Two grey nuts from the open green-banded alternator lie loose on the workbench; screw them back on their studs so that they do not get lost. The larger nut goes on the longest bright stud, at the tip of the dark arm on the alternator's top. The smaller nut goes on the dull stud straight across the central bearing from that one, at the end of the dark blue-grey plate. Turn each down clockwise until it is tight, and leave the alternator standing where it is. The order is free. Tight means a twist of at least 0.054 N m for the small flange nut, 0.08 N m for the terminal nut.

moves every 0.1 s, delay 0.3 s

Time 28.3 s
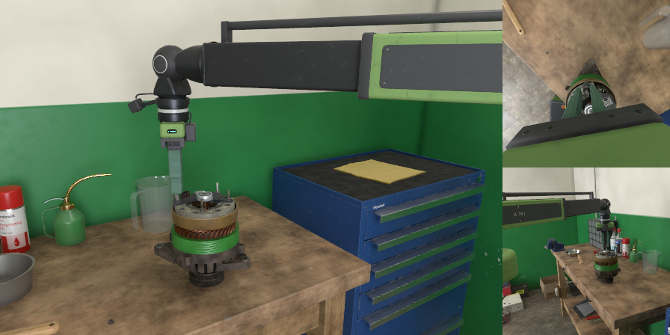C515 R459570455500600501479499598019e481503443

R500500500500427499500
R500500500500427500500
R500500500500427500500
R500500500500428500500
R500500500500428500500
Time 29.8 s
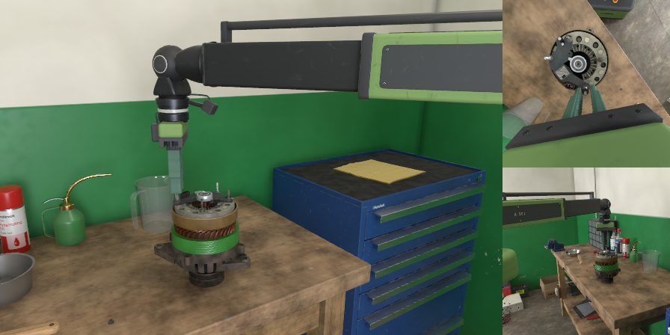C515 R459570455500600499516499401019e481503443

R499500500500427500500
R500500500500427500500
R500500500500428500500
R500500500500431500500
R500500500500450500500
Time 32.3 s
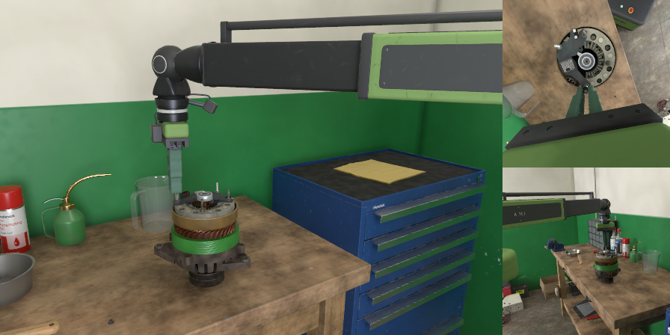C515 R458570455499600500523500403011e481503443

R503500499500573499500
R502500499500573500500
R502500499500574500500
R502500499499574500500
R501500499499574500500
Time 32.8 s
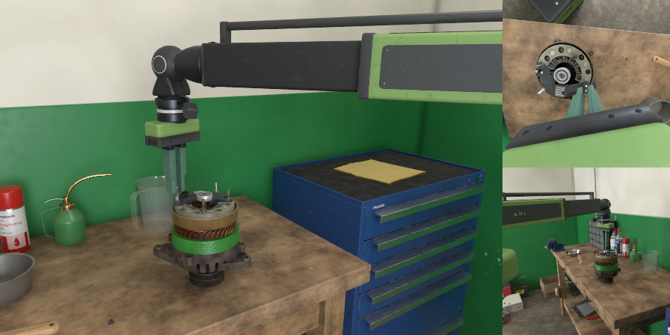C515 R458570455499600500428500430011e480503443

R501499499500574500500
R500499499500574500500
R500499499500573500500
R499499498500573501500
R499499498500573501500
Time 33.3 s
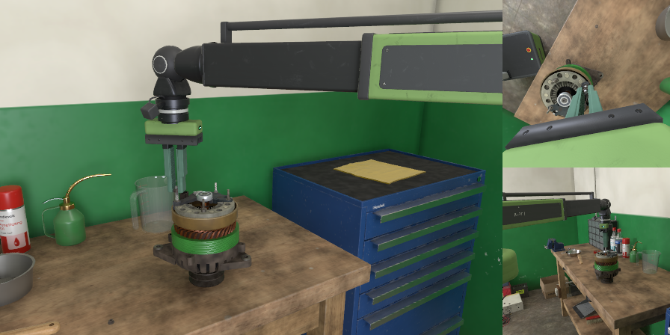C515 R459570455500600501403500526011e481503443

R498499498500574501500
R498499498500574501500
R498499498500570501500
R498499498500550501500
R498499498500528501500
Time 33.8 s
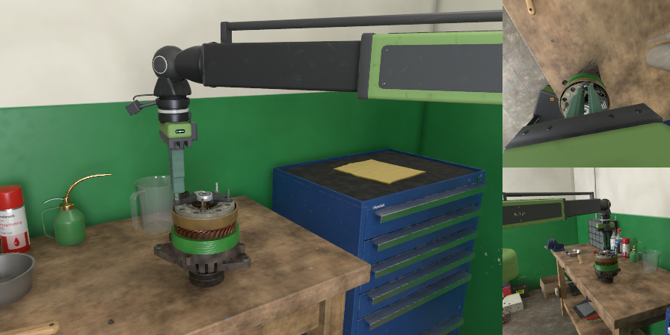C515 R459570455501600501472500596011e481503443

hold
hold
hold
hold
R498499497500500501514
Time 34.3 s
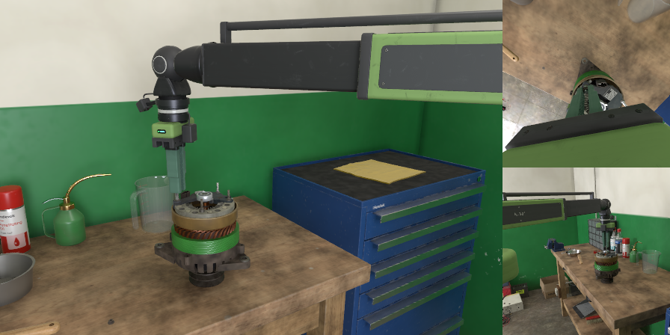C515 R459570455502600500526499596011e481503443

R498499497500500501508
hold
hold
R499501501500488501500
R500501501500466500500
R500500500500446500500
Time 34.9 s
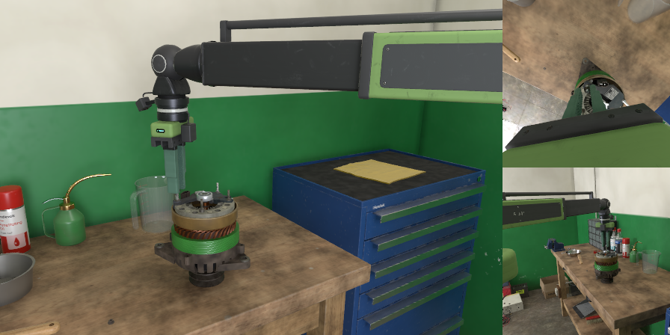C515 R459570454501600500527499596019e480503443

R500500500500434500500
R500500500500430500500
R500500500500429500500
R500500500500428500500
R500500500500428500500
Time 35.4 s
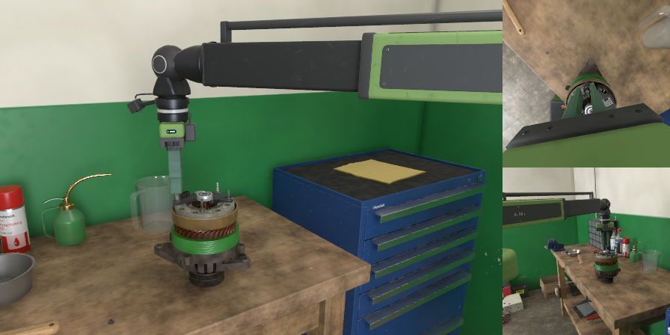C515 R459570455500600501479499598019e481503443

R500500500500428500500
R500500500500428500500
R500500500500428499500
R500500500500428499500
R500500500500428499500
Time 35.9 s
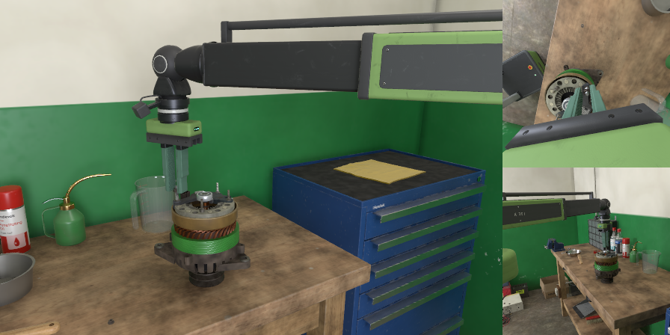C515 R458570455499600501406499534019e481503443

R500500500500428500500
R500500500500428500500
R500500500500428500500
R500500500500440500500
R500500500500462500500
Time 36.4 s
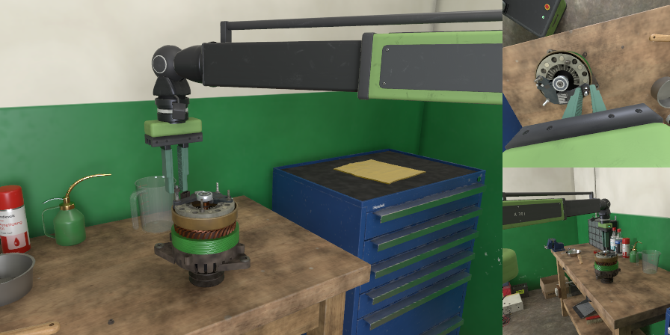C515 R458570455500600500422500438019e481503443

hold
hold
R500500500500499500481
hold
hold
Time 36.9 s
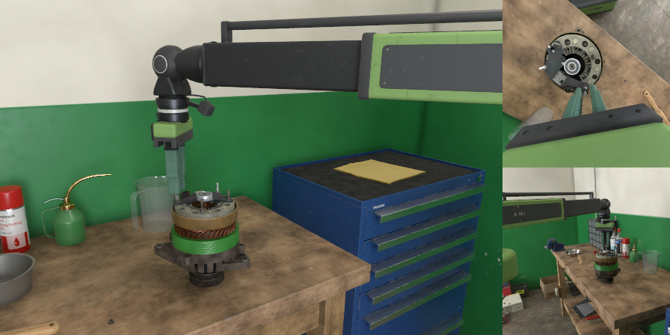C515 R458570455499600500483500401019e481503443

hold
R499500500500512500500
R499500500500532500500
R499500500500551500500
R500500499500562500500
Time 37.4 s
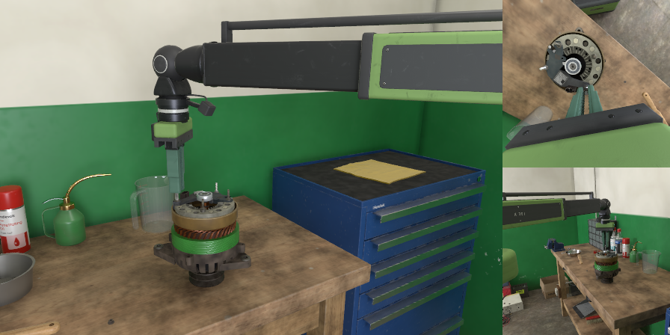C515 R459570455499600500484500401011e481503443

R500500499500567500500
R500500499499568500500
R500500499499568500500
R500500499500568500500
R500500499500568500500
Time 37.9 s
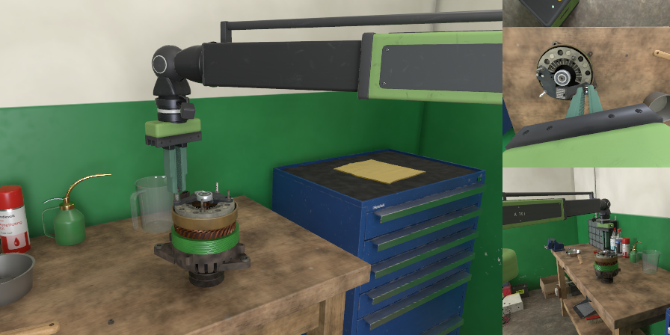C515 R458570455500600501423500437011e481503443

R500500499500568500500
R500500499500568501500
R501500499500568500500
R501500499500568500500
R501500499500568500500
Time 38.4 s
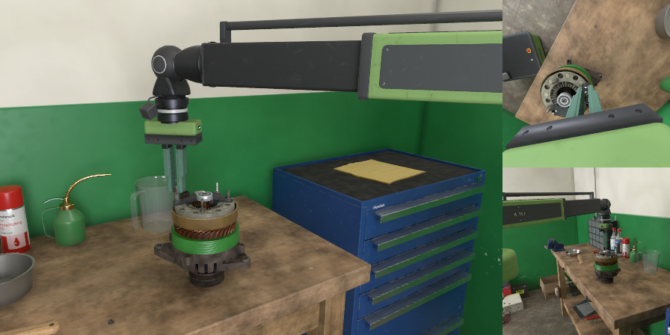C515 R458570455500600501404500526011e480503443

R501500499500568500500
R501500499500567500500
R501500499500556500500
R501500499500536500500
hold
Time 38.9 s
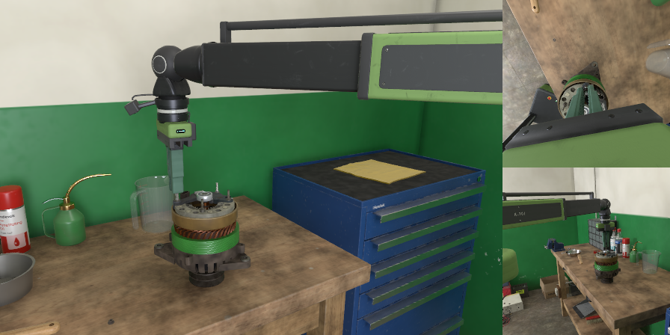C515 R458570455500600501466499594011e481503443

hold
hold
hold
R500500498499501500518
hold
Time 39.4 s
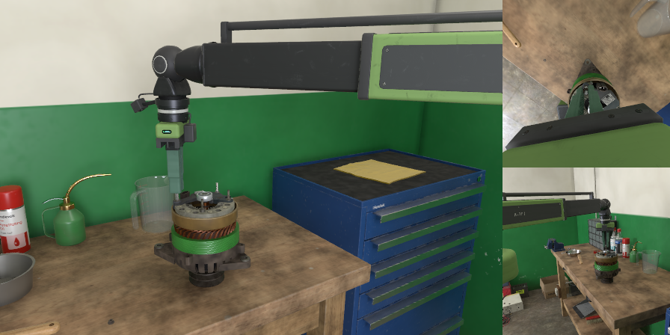C515 R459570455500600501506499600013e481503443

hold
hold
hold
hold
R500497500
